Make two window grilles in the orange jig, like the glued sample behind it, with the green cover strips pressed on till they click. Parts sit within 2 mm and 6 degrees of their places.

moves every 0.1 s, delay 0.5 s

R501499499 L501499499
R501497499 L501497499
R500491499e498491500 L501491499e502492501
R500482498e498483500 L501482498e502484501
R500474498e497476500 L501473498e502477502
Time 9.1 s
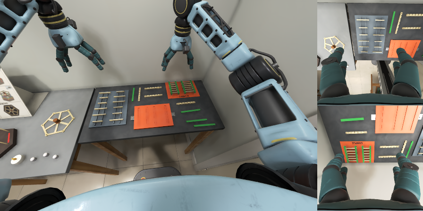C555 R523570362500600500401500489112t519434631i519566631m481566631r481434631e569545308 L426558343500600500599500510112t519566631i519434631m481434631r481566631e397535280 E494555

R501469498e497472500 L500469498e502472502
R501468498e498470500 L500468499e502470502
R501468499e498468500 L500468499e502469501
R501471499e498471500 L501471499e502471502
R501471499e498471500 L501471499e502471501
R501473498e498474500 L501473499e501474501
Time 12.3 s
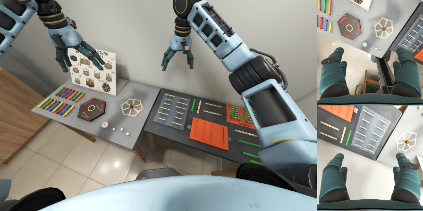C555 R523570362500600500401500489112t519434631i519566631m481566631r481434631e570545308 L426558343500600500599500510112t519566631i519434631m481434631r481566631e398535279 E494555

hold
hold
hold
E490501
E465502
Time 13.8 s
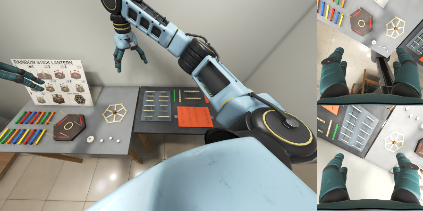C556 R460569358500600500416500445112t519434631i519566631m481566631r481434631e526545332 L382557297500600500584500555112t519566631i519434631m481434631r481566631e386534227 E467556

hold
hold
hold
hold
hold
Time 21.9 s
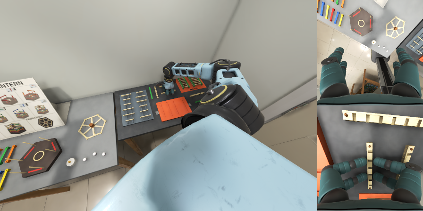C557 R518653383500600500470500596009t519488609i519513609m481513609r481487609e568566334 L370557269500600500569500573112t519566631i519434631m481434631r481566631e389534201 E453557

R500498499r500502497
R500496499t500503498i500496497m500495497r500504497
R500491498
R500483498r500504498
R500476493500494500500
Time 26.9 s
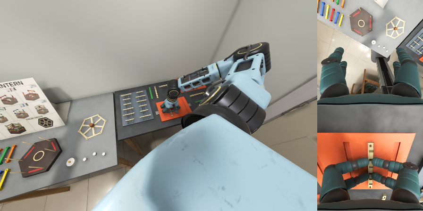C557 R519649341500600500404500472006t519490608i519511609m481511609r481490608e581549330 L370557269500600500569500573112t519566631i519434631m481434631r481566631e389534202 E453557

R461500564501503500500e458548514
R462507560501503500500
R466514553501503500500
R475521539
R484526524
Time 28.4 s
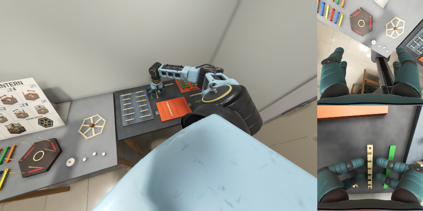C557 R496652380500600499403500478021t519481608i519519609m481519609r481481608e556574336 L370557269500600500569500573112t519566631i519434631m481434631r481566631e389534201 E453557

hold
R500499501500501500500t500504500i500495500m500495500r500504500
R500499503
Rt500504500m500495500r500504500
Rt500504500i500495500m500495500r500504500
R500499500t500504500i500495500m500495500r500504500
Rt500504500m500495500r500504500
Rt500504500i500495500m500495500r500504500
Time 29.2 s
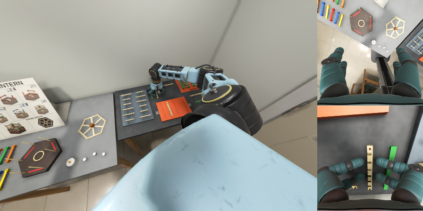C557 R497653380500600500403500478020t519482608i519518609m481519609r481481608e556574336 L370557269500600500569500573112t519566631i519434631m481434631r481566631e389534201 E453557

Rt500504500i500495500m500495500r500504500
Rt500500501m500495500r500504500
Rt500500499i500500499m500499499r500501500
R500500499t500502498i500498498m500498498r500502498
R500499499m500498497r500503497
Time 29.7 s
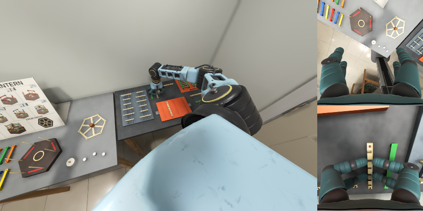C557 R497652381500600500402500478006t519489608i519511609m481511609r481488608e555574336 L370557269500600500569500573112t519566631i519434631m481434631r481566631e389534201 E453557

R500497499t500503498i500496497m500496497r500504497
R501494499t500503499i500496498
R501486499
R503478497
R511470489t500503498i500496497m500496498
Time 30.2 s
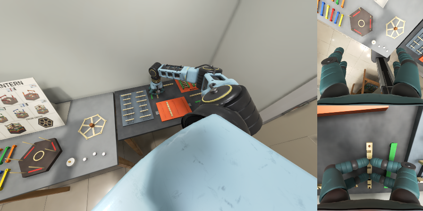C557 R496652381500600500402500478001t519491608i519507608m481507608r481490609e555574336 L370557269500600500569500573112t519566631i519434631m481434631r481566631e389534201 E453557

R522467477500499500500
R538472461500498500500
R550480447500497500500
R556489438499497500500
R558495434498497500500
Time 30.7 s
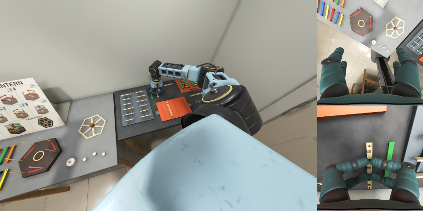C557 R497648380500600500402500478000t519491609i519507609m481507608r481490608e557573336 L370557269500600500569500573112t519566631i519434631m481434631r481566631e389534201 E453557

R556500435498497499500
R552505440498497499500
R541513451
R529519465
R517519480498499500500
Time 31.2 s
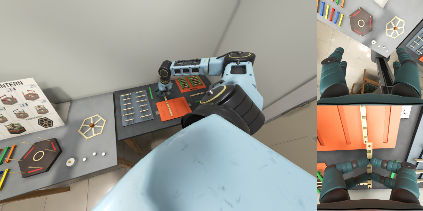C557 R512639365499600502403500476000t519491609i519507609m481507609r481490608e575558333 L370557269500600500569500573112t519566631i519434631m481434631r481566631e389534201 E453557

R509515491
R504510496
R501506498
hold
hold
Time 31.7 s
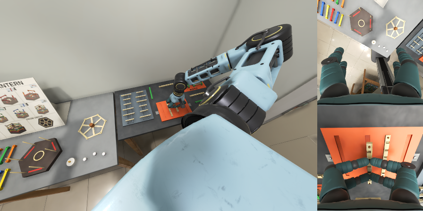C557 R529643346500600501404500473000t519491609i519507609m481505608r481492607e583537328 L370557269500600500569500573112t519566631i519434631m481434631r481566631e389534202 E453557

hold
hold
hold
R500499500
R499500500
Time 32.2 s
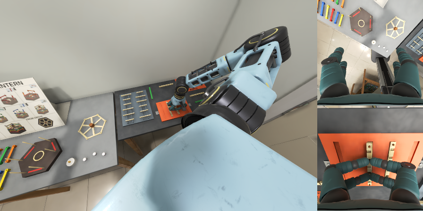C557 R530647344500600500404500472000t519491609i519507609m481505608r481492607e583538328 L370557269500600500569500573112t519566631i519434631m481434631r481566631e389534202 E453557

R499501500
R499503499
R500503499
R501503499
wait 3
Rt500502499i500497499m500497498r500503499
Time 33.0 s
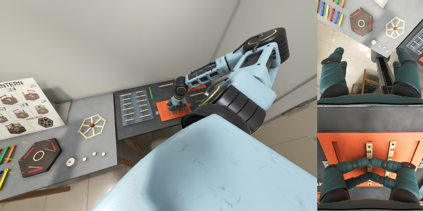C557 R529648344500600500404500472000t519491609i519507609m481505608r481492607e583539328 L370557269500600500569500573112t519566631i519434631m481434631r481566631e389534202 E453557

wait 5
R500499499499500504500
R501498499498500508500t500501500i500499499m500499499r500501499
R501497500497500512500t500496501i500505501m500505501r500497501
R502497500496500514500t500492501i500510501m500510501r500492501
R501497500496500514500t500492501i500510501m500510501r500492502
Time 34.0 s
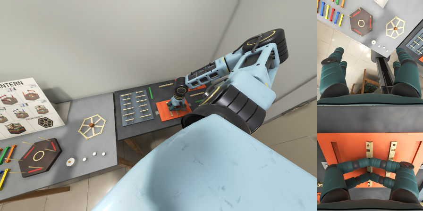C557 R530648344500600500404500472000t519493608i519505608m481505608r481493607e583540328 L370557269500600500569500573112t519566631i519434631m481434631r481566631e389534202 E453557

R501497500496500514500r500494501
R501497500
hold
hold
R500499499500500501500
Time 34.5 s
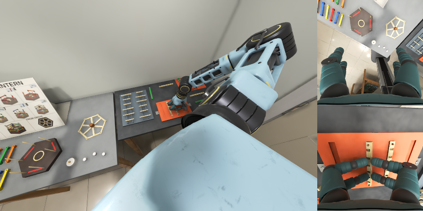C557 R530648344488599496405487472007t519487609i519511608m481511609r481488608e583536327 L370557269500600500569500573112t519566631i519434631m481434631r481566631e389534202 E453557

hold
hold
hold
R500500499
R500502498
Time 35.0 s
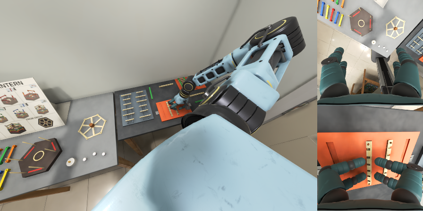C557 R530647345478597493407477473016t519484609i519516609m481516609r481484609e584533326 L370557269500600500569500573112t519566631i519434631m481434631r481566631e389534202 E453557

R501504498
R501505498
R501506498
R501505499
hold
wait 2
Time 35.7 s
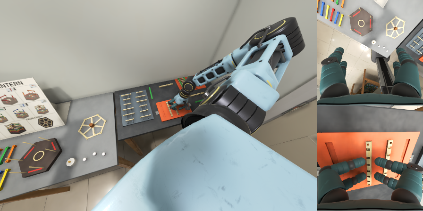C557 R530648344477597493407476473016t519484609i519516609m481516609r481484609e584533326 L370557269500600500569500573112t519566631i519434631m481434631r481566631e389534202 E453557

hold
Rt500505500i500495500m500495500r500505500
hold
Rt500505500i500495500m500495500r500505500
Rt500505500i500495500m500495500r500505500
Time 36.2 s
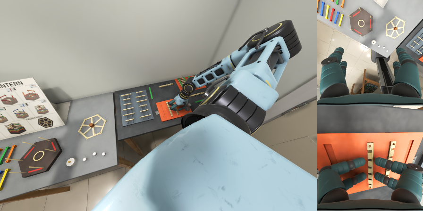C557 R530649344477597493407477473016t519484609i519516609m481516609r481484609e584535327 L370557269500600500569500573112t519566631i519434631m481434631r481566631e389534202 E453557

Rt500505500i500495500m500495500r500505500
Rt500505500i500495500m500495500r500505500
Rt500502500i500497500m500497500r500505500
Rt500502498i500498498m500498498r500502498
Rt500503496i500496496m500496496r500504496
hold
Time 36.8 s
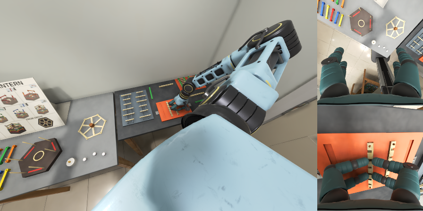C557 R530649344477597493407476473003t519491609i519510609m481510609r481490609e584535327 L370557269500600500569500573112t519566631i519434631m481434631r481566631e389534202 E453557

R500500499501500498500t500502498i500496497m500496497
R500499499502500494500r500505496
R499499499503500490500t500501500
R499499499504500487500
R499500499504500486500i500497499m500498499r500503498
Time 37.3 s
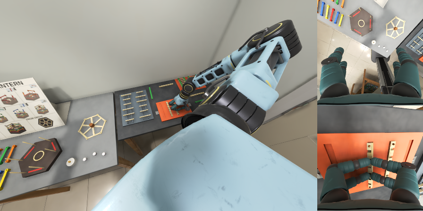C557 R530649344477597493407476473000t519494608i519508608m481508608r481492610e584535327 L370557269500600500569500573112t519566631i519434631m481434631r481566631e389534202 E453557

R500500499504500486500
R500500499504500489500t500502499m500497499
R500500500503500493500m500498499
hold
hold
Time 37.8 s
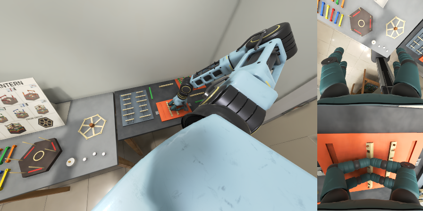C557 R530649344487599496405487473000t519494608i519506607m481506607r481494608e583536327 L370557269500600500569500573112t519566631i519434631m481434631r481566631e389534202 E453557

hold
hold
R500500499
R499499499
R498499499
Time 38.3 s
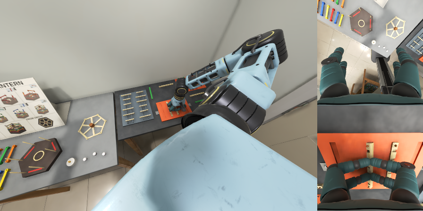C557 R530649344499600500404499472000t519494608i519507608m481506607r481494608e583540329 L370557269500600500569500573112t519566631i519434631m481434631r481566631e389534202 E453557

R497499499
R496500498i500497498m500497499
Ri500496498r500504498
R500499499
Rm500497498
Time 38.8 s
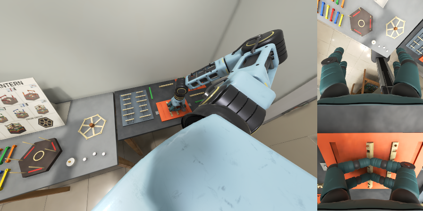C557 R530649344499600500404499472000t519494608i519507608m481506607r481494608e583540329 L370557269500600500569500573112t519566631i519434631m481434631r481566631e389534202 E453557

hold
R501500499
hold
hold
R500500499500500499500
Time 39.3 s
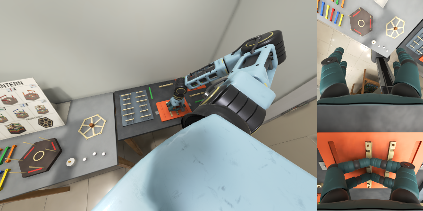C557 R529649344499600500404499472000t519494608i519506608m481506608r481494608e582541329 L370557269500600500569500573112t519566631i519434631m481434631r481566631e389534202 E453557

R500498499501500498500t500501499i500498498m500498499r500502498
R500496500501500495500t500496500i500503499m500503500r500497499
R500495499502500492500t500491501i500508501m500508501r500492501
R501495499503500488500t500490501i500510501m500509501r500491501
R502497500504500486500
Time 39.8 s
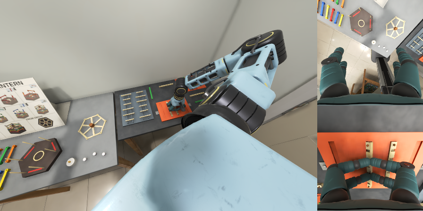C557 R529649344499600500404499472000t519494608i519506608m481506608r481494608e583541329 L370557269500600500569500573112t519566631i519434631m481434631r481566631e389534202 E453557

R502498500505501486500
R502499500504501489500m500502500
hold
hold
hold
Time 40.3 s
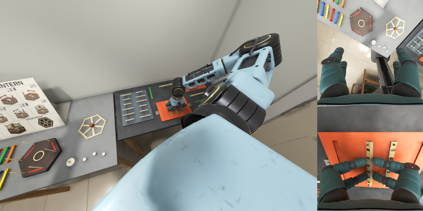C557 R529648344508600502404509472012t519485609i519513609m481513609r481487609e582543329 L370557269500600500569500573112t519566631i519434631m481434631r481566631e389534202 E453557

hold
hold
R500501499
R501503498
R501505498
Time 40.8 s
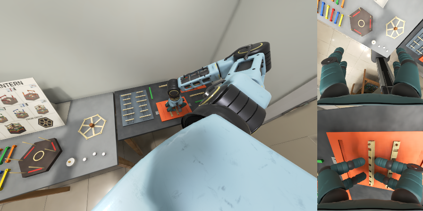C557 R530648345520598506406521474016t519484609i519516609m481516609r481484609e581549330 L370557269500600500569500573112t519566631i519434631m481434631r481566631e389534202 E453557

R501505498
R502504498
R502502499
R503501499
R503500500
hold
R503499500
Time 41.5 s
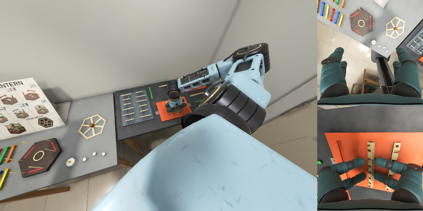C557 R530649345520598506406521474017t519484609i519516609m481516609r481484609e580550330 L370557269500600500569500573112t519566631i519434631m481434631r481566631e389534202 E453557

R503499499
R503499499
hold
hold
hold
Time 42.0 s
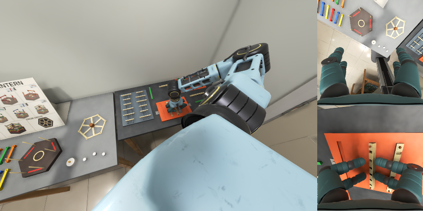C557 R531650345520598506406521474017t519484609i519516609m481516609r481484609e581550330 L370557269500600500569500573112t519566631i519434631m481434631r481566631e389534202 E453557

R500498499t500505500i500495500m500496500r500504500
R499496499500499501500t500503498i500495497m500495497r500505497
R497494499498499508500t500506496i500490494m500490494r500510493
R497494499495499516500t500502497i500495496m500494496r500506495
R498495498491500528500t500504498i500495497m500494497r500506497
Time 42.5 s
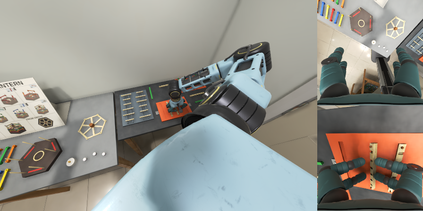C557 R532650345520598506406521474017t519484609i519516609m481516609r481484609e581549330 L370557269500600500569500573112t519566631i519434631m481434631r481566631e389534202 E453557

R499495497488500538500t500498503i500503504m500503504r500496504
R500495499488501542500t500500502i500499502m500499502r500500502
R501495504490502542500t500499503i500504504m500504504r500496504e514483484
R502496508495503533500e515500485
R501498508498502521500
